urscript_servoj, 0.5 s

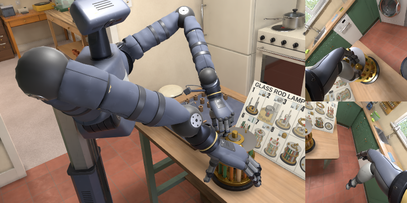R joints 7 136 -21 133 88 -22 48, 413 -372 340, 0 0 -100, 100 0 0, 96, tips 15 -12 123, 21 106 124, 4 106 125, -13 107 122, -28 104 102. L joints 113 25 -132 114 -103 18 -151, 450 6 207, 0 0 -100, -37 93 0, 29, tips 14 -25 124, 24 -69 125, 7 -69 126, -10 -40 65, -21 -39 59. Torso joints 776. Base. Camera 287 -917 892, -8 87 -49, 99 3 -11
servoj([0.1171, 2.3664, -0.3701, 2.3136, 1.5431, -0.3905, 0.8346]) # right
rq_move(0) # right
set_thumb([0.015, -0.012, 0.123]) # right
set_index([0.021, 0.106, 0.124]) # right
set_middle([0.004, 0.106, 0.125]) # right
set_ring([-0.013, 0.107, 0.122]) # right
set_little([-0.028, 0.104, 0.102]) # right
servoj([1.9779, 0.4322, -2.3090, 1.9970, -1.7909, 0.3116, -2.6391]) # left
rq_move(177) # left
set_thumb([0.014, -0.025, 0.124]) # left
set_index([0.024, -0.069, 0.125]) # left
set_middle([0.007, -0.069, 0.126]) # left
set_ring([-0.010, -0.040, 0.065]) # left
set_little([-0.021, -0.039, 0.059]) # left
set_torso([0.776])
set_base([0.000, 0.000, 0.0000])

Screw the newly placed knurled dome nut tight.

servoj([0.1174, 2.3660, -0.3709, 2.3130, 1.5440, -0.3903, 0.8329]) # right
servoj([1.9003, 0.4940, -2.1766, 2.0681, -2.0851, 0.5360, -2.2397]) # left
set_thumb([0.015, -0.025, 0.124]) # left
set_ring([-0.010, -0.041, 0.066]) # left
set_base([0.000, 0.000, -0.0001])
